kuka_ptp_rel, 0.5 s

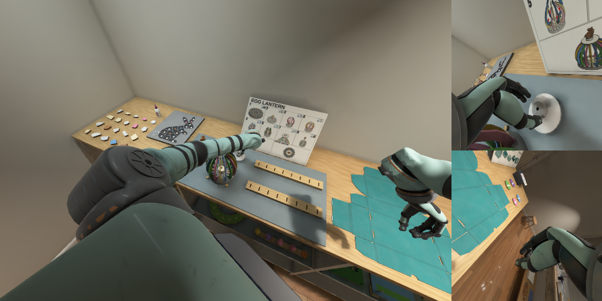R joints 93 34 -108 73 -137 127 -103, 488 -232 257, -36 -16 -92, 26 -96 7, 9, tips 13 28 105, 17 50 105, 4 50 105. L joints 37 33 -37 58 44 -102 134, 519 404 64, -1 0 -100, -17 -98 0, 40, tips 13 -13 104, 18 -66 106, 3 -66 106. Torso joints 446. Base. Head 44 48. Camera 51 56 717, 48 46 -75, 69 -72 0

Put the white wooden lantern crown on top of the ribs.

R: PTP_REL {A1 0.02, A2 0.03, A3 0.01, A4 0.09, A5 -0.01, A6 0.03, A7 0.05}
L: PTP_REL {A1 0.78, A2 -1.99, A3 -1.84, A4 -5.98, A5 -2.73, A6 6.02, A7 -1.59}
L: GRIP(23.5)
L: SET_thumb({thumb_x 0.0, thumb_y -3.9, thumb_z 0.2})
L: SET_index({index_x -0.1, index_y 8.4, index_z 0.3})
L: SET_middle({middle_x 0.1, middle_y 8.7, middle_z -0.2})
